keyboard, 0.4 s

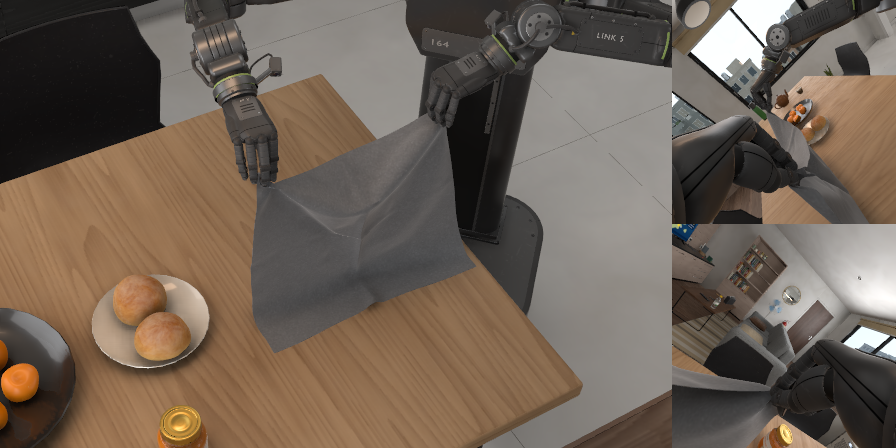R -48 1165 1141, 18 89 -41, 35 -45 -82, 0, tips 11 35 105, 17 40 105, 3 42 106, -11 38 102, -23 40 92. L 205 1166 1286, -26 96 -13, 87 29 39, 0, tips 12 -32 105, 17 -42 105, 4 -41 106, -11 -38 102, -23 -40 92. Camera 1490, 3 74 67, 100 -4 0

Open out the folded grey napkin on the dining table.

R> a29 f58 w49 i3 q2 j2 L> a29 f58 w49 i1 e2 l3
